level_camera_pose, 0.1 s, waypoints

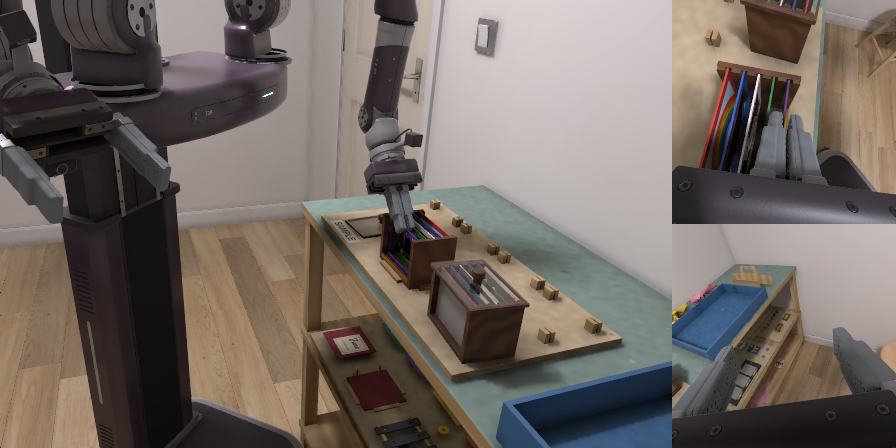R -197 188 477, 71 38 -59, -64 1 -77, 94. L 146 427 952, 23 73 -64, -94 0 -34, 7. Base. Camera 543, 2 41 91, 100 -4 0
R451547369571538441436501423094 L536607488523573436406500466007 B500500500

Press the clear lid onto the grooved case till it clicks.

L536607488523574437406500466008
